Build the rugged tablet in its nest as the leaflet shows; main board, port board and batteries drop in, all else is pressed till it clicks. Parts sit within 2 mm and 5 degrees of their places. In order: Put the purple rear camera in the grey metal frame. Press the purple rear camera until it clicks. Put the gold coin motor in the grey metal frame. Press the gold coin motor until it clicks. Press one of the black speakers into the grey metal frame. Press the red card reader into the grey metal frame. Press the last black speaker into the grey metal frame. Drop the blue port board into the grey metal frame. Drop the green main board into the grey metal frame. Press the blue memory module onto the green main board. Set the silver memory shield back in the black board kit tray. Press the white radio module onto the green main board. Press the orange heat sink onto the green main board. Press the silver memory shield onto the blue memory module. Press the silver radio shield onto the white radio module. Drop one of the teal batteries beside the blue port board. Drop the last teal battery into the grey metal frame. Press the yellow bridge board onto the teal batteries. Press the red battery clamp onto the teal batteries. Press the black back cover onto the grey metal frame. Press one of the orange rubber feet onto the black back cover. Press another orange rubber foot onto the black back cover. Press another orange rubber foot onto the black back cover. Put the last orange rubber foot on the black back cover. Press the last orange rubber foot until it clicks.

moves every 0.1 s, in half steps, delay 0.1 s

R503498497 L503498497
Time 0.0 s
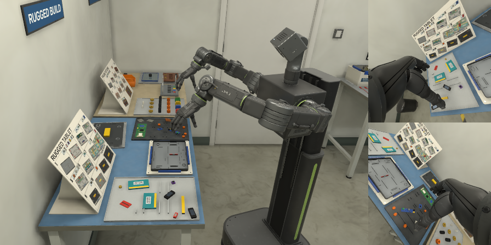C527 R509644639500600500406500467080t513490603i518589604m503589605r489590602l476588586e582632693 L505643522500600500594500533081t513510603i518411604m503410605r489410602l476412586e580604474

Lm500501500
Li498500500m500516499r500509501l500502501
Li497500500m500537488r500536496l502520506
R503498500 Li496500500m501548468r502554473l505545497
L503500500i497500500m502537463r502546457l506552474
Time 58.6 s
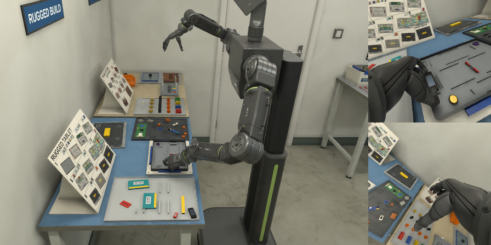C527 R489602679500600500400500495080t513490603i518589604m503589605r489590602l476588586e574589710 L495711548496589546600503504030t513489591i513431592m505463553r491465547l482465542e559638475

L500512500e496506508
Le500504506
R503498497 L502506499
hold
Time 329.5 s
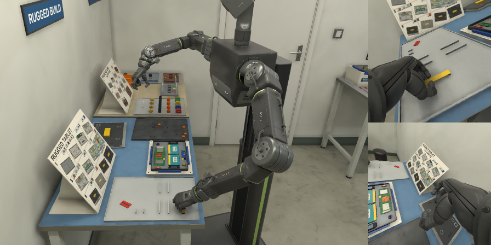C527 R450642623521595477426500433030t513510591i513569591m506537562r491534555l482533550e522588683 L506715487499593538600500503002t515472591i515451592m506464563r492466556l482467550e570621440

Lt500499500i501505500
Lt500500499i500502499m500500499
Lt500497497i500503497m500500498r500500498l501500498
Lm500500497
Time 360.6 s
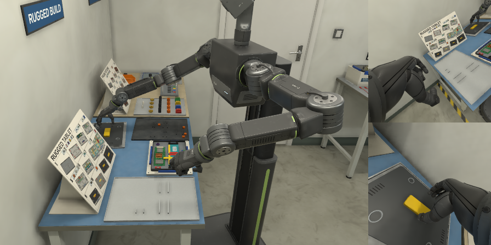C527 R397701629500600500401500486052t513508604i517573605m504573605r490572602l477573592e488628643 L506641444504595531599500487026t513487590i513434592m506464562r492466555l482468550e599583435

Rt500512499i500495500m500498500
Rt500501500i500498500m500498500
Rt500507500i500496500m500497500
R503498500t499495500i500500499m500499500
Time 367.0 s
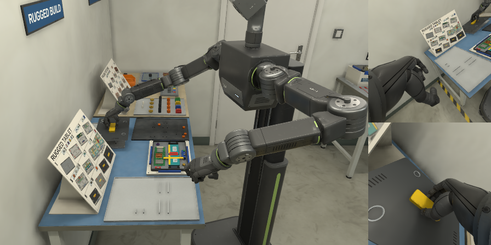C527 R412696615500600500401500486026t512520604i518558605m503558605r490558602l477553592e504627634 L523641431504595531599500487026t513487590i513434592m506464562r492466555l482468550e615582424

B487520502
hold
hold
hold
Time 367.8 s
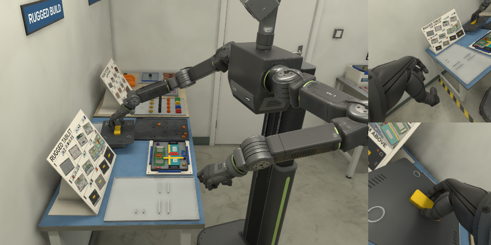C527 R416697611500600500401500486026t512520604i518558606m503558605r490558602l477553592e508627629 L527641428504595531599500488026t513487590i513434592m506464562r492466555l482468550e620583420

hold
hold
hold
hold
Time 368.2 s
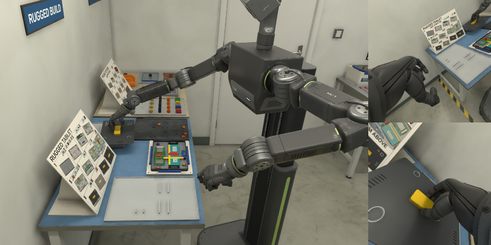C527 R416697611501600500401501486026t512520604i518558606m503558605r490558602l477553592e507627629 L526641428504595531599500488026t513487590i513434592m506464562r492466555l482468550e620583420

hold
hold
hold
R506498498
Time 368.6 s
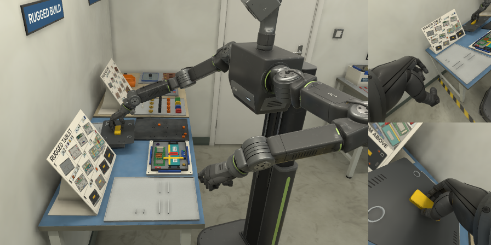C527 R416697611500600500401500486026t512520604i518558606m503558605r490558602l477553592e508627629 L527641428504595531599500488026t513487590i513434592m506464562r492466555l482468550e620583420

R512498495
R525498492
R538498486500502500500
R559498477
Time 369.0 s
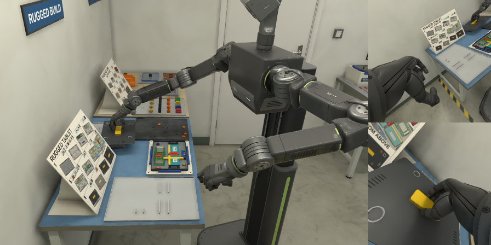C527 R418697610500600500401500486026t512520604i518558606m503558605r490558602l477553592e510628631 L527641428504595531599500488026t513487590i513434592m506464562r492466555l482468550e620583420

R577498467t503535484m501488495
R599502456500504500500
R615504447
R628504441499504498500
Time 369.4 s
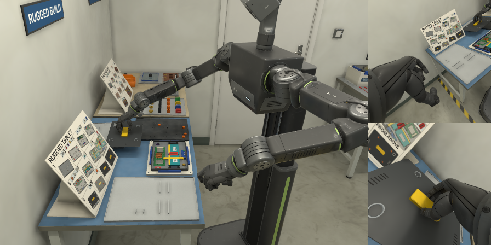C527 R431697605500600501401500488026t514520604i518558606m504558605r490557602l477553592e518629639 L527641428504595531599500488026t513487590i513434592m506464562r492466555l482468550e620583420

R632502439497504500500
R633504438497504500500
R632504439499504498500
R631502442499504498500
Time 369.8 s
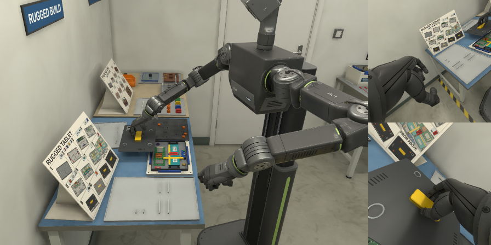C527 R451698595500600500400500491026t513520604i518558606m504558605r490558602l477553592e528630645 L527641428504595531599500488026t513487590i513434592m506464562r492466555l482468550e620583420

R633502443499504498500
R633502443500504500500
R628506444500506500500e551522504
R616514449
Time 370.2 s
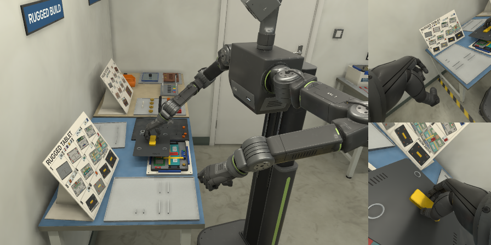C527 R471699587499600500400499493026t513520604i518558606m504558605r490558602l477553592e537633648 L527641428504595531599500488026t513487590i513434592m506464562r492466555l482468550e620583420

R600522455499504498500t500535485r500496500
R572530468
R547532481
R525526492t502535485i498479492r501494498
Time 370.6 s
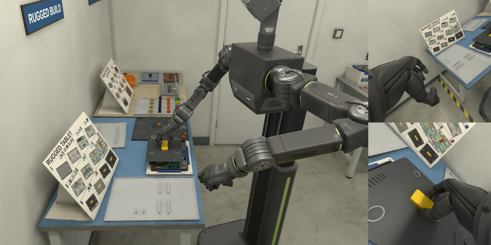C527 R483702581500600500400500495026t511520604i518558606m504558605r489559603l477553592e543637646 L527641428504595531599500488026t513487590i513434592m506464562r492466555l482468550e619583420

R512518498
R504510499
hold
hold
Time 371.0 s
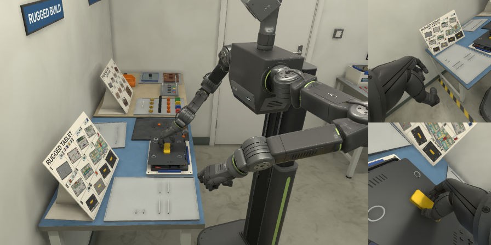C527 R485705580500600500400500495026t511520604i516558605m504558605r490558602l477553592e544638645 L527641428504595531599500488026t513487590i513434592m506464562r492466555l482468550e619583420

hold
R516500484
R527504470497496500500
R525504468
R518504477
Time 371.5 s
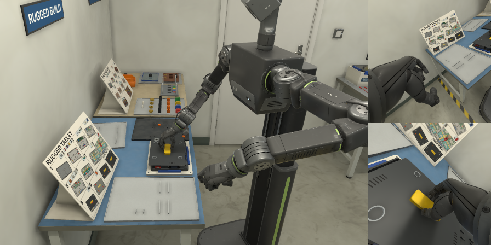C527 R487705577500600499400500494026t511520604i516558605m504558605r490558602l477553592e545640644 L527641428504595531599500488026t513487590i513434592m506464562r492466555l482468550e620583420

R508506491
R504508499
R503510503
R503508503
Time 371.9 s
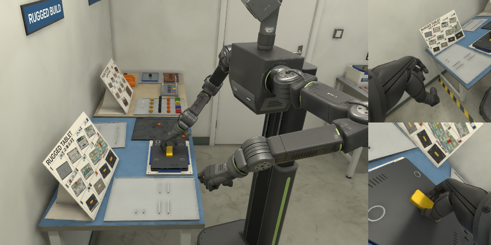C527 R488707575500600499400500493026t511520604i516558605m504558605r490558602l477553592e545641643 L527641428504595531599500488026t513487590i513434592m506464562r492466555l482468550e619583420

R503506503
R503504500
R503504500
hold
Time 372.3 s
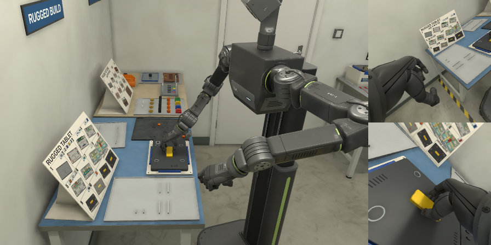C527 R488708575500600499400500493026t511520604i516558605m504558605r490558602l477553592e545641642 L527641428504595531599500488026t513487590i513434592m506464562r492466555l482468550e619583420

Rt504535485r500496499
hold
hold
R503502503
hold
hold
R501498502
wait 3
R501500502t502523493i501487497m500493498r500497500
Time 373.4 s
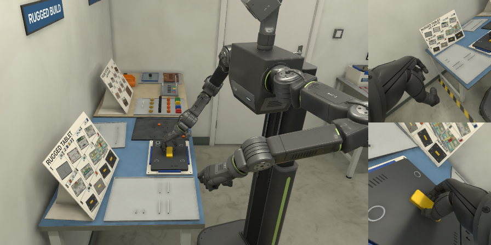C527 R488708575500600499400500493027t512519604i516558606m503558605r489558602l477553592e545641642 L527641428504595531599500488026t513487590i513434592m506464562r492466555l482468550e619583420

R503502500t500504500i500498500m500499500r500499500
Rt500499500i500501500m500501500r500501500l500501500
Rt500499500i499501500m500501500r500502500l500502500
Rt500499500i499502500m500502500r500502500l500503500
Rt500498500i500502500m500502500r500503500l500503500
Rt501493500i500508500m500508500r500507500l500510500
Rt501492499i501511499m500511499r500508500l500511500
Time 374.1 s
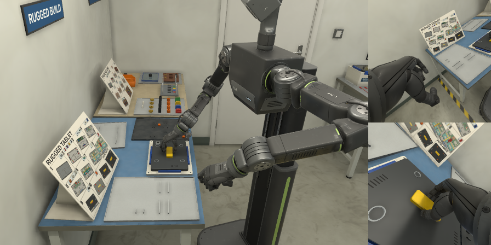C527 R488708575500600499400500493032t511516605i515561606m503561605r489561602l477557592e546642642 L527641428504595531599500488026t513487590i513434592m506464562r492466555l482468550e619583420

Rt501495499i502512499m500512499r500505500l501510500
Rt501498500i502509499m500509499l500507500
Ri502503500
R501500502t500501501i501497501m500503501l500502500
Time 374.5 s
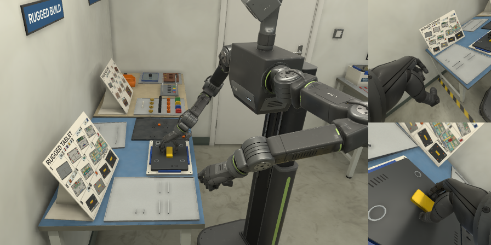C527 R488708575500600499400500493050t512510604i517573605m503573604r489568602l477569592e546642642 L527641428504595531599500488026t513487590i513434592m506464562r492466555l482468550e619583420

Ri500495501m500498501
Rm500495501
R501498502i500497500
R503494503m500495500
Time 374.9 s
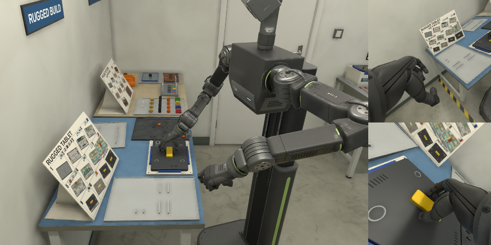C527 R488708575500600499400500493048t512511605i518569606m503573605r489568602l477570592e546642642 L527641428504595531599500488026t513487590i513434592m506464562r492466555l482468550e619583420

R503486503t500502500m500499500
R501476502t501513498i500494499m500498499
R503466500t502521496i499489499m500496500
R503458500t500497500i500501500m500498500
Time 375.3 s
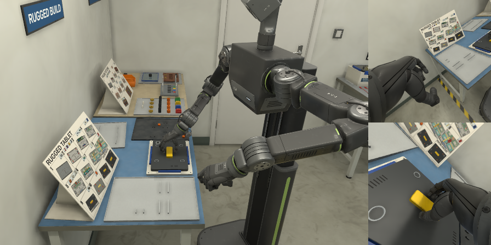C527 R488706575500600499400500493037t513517604i518565605m503570605r489568602l477570592e545641643 L527641428504595531599500488026t513487590i513434592m506464562r492466555l482468550e619583420

R501456502
R500462503
R500472503
R501482502t500498500
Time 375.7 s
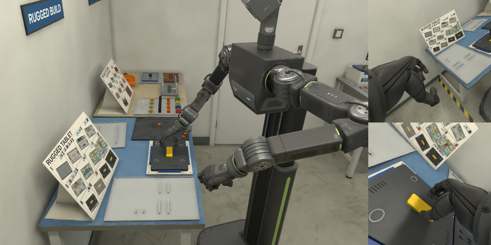C527 R488700575500600499400500493043t512512605i518567605m503568605r489568602l477570592e544639645 L527641428504595531599500488026t513487590i513434592m506464562r492466555l482468550e619583420

hold
hold
hold
hold
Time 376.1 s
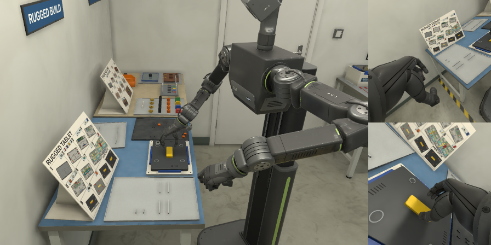C527 R488698575500600499400500493044t512511605i518568605m503568605r489568602l477570592e544639645 L527641428504595531599500488026t513487590i513434592m506464562r492466555l482468550e619583420

hold
hold
R503502503
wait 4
Rt500499500i500502500
Rt500493501i501509501m500505501r500493498l500497500
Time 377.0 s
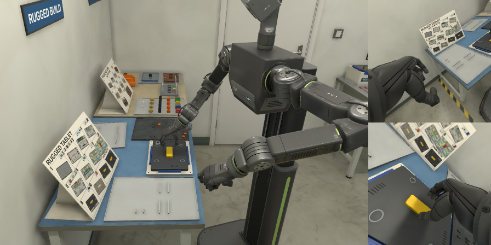C527 R489698575500600499400500493044t512511605i518568605m503568605r489568602l477570592e544639645 L527641428504595531599500488026t513487590i513434592m506464562r492466555l482468550e619583420

Rt500485500i501513501m501513501r501476486l503481496
Rt500481499i502518499m502519500r502466465l505464480
Rt500485498i501511499m502517500r502475459l504468466
Ri501508498m501510499r501489470l502482465
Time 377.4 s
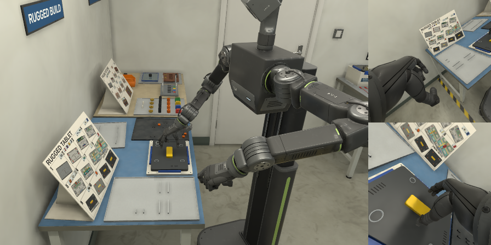C527 R489698575500600499400500493080t512493604i519586605m505585606r491534572l481536574e544639645 L527641428504595531599500488026t513487590i513434592m506464562r492466555l482468550e619583420

hold
Rl501500492
Rt500501500i500499500m500499500r500500496l501500495
R505500512500502500500t500507501i500494500m500493500
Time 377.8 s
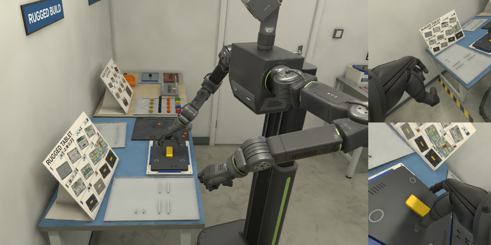C527 R489698575500600499400500493080t512490603i520586605m505589605r491533558l482532553e544639645 L527641428504595531599500488026t513487590i513434592m506464562r492466555l482468550e619583420

R508502522500506500500t500512501i500490500m500488500
R515506542498512501500t500515501m500488500
R522508563498518501500t500512500i501491499m500488500
R533512592498526504500t500511500i500489500m500488500e533448551
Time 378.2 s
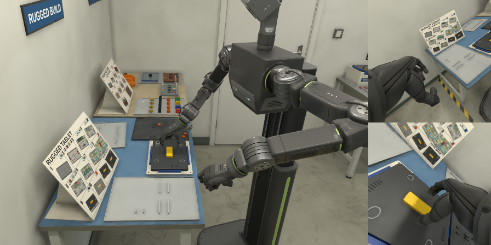C527 R490699580500600498400500498058t512505605i520575605m505576605r491533555l482532550e547636648 L527641428504595531599500488026t513487590i513434592m506464562r492466555l482468550e619583420

R541512617498532504500t500513500i500488500m500488500
R547512636498536504500t500513500i500488500m500488500
R550510646498538504500t500503500i500499500m500499500
R550508649500540506500t501513497i500494499m500494498r500501499l500501499
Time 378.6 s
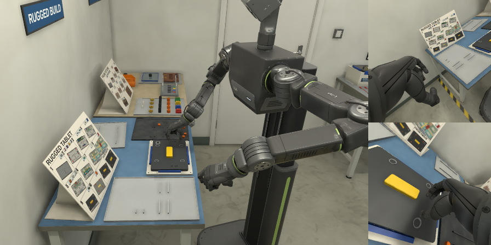C527 R496701599498600497401498516032t512517605i520562605m505563605r491533555l482532550e552624658 L527641428504595531599500488026t513487590i513434592m506464562r492466555l482468550e619583420

R548508647500540506500t500501500i500496500m500496500r500501500l500501500
R545508637500538506500t501506499i500495499m500496499e509414539
R543508626501536504500t502516495i499490498m500491498r500500498l500500499e502424530
R536508605501530504500t500499500i500500501m500500501r500500501l500499500
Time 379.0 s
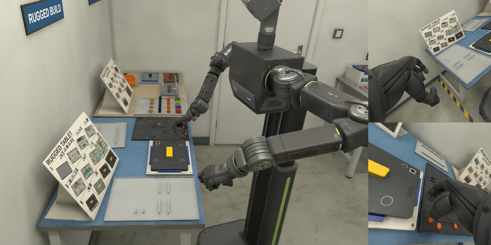C527 R503702620494600497406496535020t513525603i520557604m505558604r491534555l482533550e554610665 L527641428504595531599500488026t513487590i513434592m506464562r492466555l482468550e619583420

R530506585503524503500t500508498i500495499m500495499r500500499l500500499
R519506560501516502500t499490503i501504501m500503502r500500501l500500501
R514504538501510502500
R508504522i500504501m500503501
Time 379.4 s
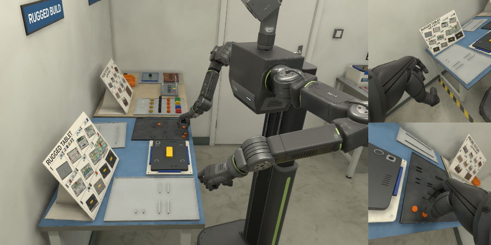C527 R507703631493600497411495545020t513524604i520557605m505557605r491534555l482533550e554605666 L527641428504595531599500488026t513487590i513434592m506464562r492466555l482468550e619583420

hold
hold
Rt500499500
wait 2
R501506492
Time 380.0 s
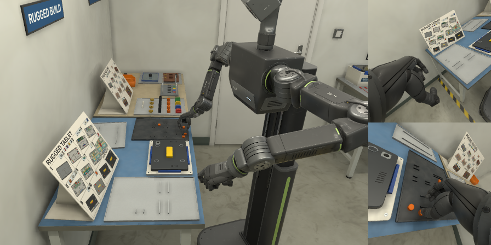C527 R507704633492600498411494546025t513520604i520558605m505558605r491534555l482533550e555605667 L527641428504595531599500488026t513487590i513434592m506464562r492466555l482468550e619583420

R503514482
R503524469
R504530465
R503534469
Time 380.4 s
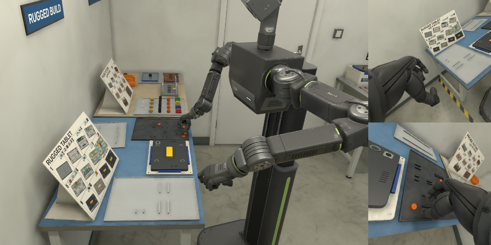C527 R507706630492600498411494546025t513520604i520558605m505558605r491534555l482533550e558610665 L527641428504595531599500488026t513487590i513434592m506464562r492466555l482468550e619583420

R502534480
R501528492
R500520497
R500512500
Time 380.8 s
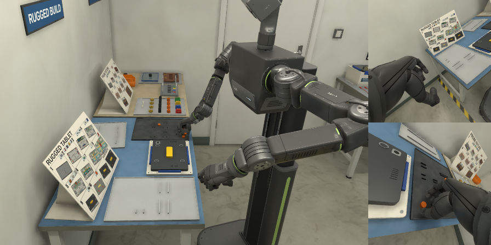C527 R507711627493600498411494546025t513520604i520558605m505558605r491534555l482533550e562616662 L527641428504595531599500488026t513487590i513434592m506464562r492466555l482468550e619583420

hold
R501504502
R501502502
hold
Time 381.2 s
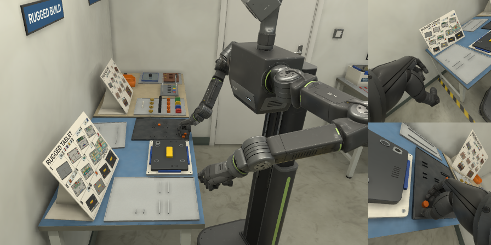C527 R507712627492600498411494546025t513520604i520558605m505558605r491534555l482533550e562617662 L527641428504595531599500488026t513487590i513434592m506464562r492466555l482468550e619583420

hold
R501502502
R503504500t500503500i500497500m500497500
Rt500505500i500495500m500495500
Ri500495500m500495500
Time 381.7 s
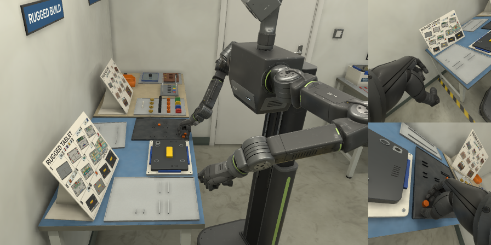C527 R508713627492600498411494546021t513522604i520556605m505556605r491534555l482533550e562618662 L527641428504595531599500488026t513487590i513434592m506464562r492466555l482468550e619583420

Rt500504500i500495500m500495500
Rt500504500i500495500m500495500
R501500502t500504500i500495500m500495500
Rt500504500i500494500m500495500
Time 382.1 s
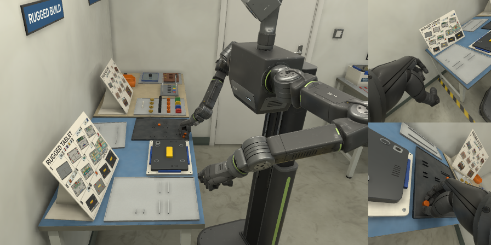C527 R508713627492600498411494546011t513526605i520551606m505550605r491534555l482533550e562618662 L527641428504595531599500488026t513487590i513434592m506464562r492466555l482468550e619583420

Rt500499500i500499500m500497500
Rt500505499i499497499m500498499
Rt501510497i499495498m500497498r500500498l501500498
Rt501513496m500496498
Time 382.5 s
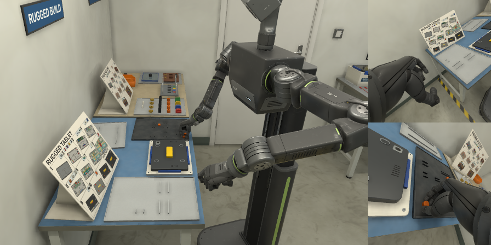C527 R508713627492600498411494546010t513527605i520549606m505549605r491534555l482533550e562618662 L527641428504595531599500488026t513487590i513434592m506464562r492466555l482468550e619583420

Rt501513496i499493498m500495498r500500497
Rl501500498
Rt501511497r500500498
Rr500500498l500500498
hold
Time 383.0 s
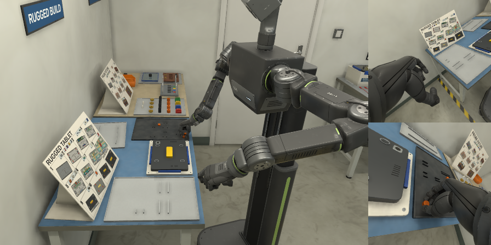C527 R508713627492600498411494546009t513528605i520549606m505549605r492534551l482533546e562618662 L527641428504595531599500488026t513487590i513434592m506464562r492466555l482468550e619583420

Rr500500498l500500498
hold
R500498500r500501498l500501498
R502496499
R502490499
R502484499r500501498l500501499
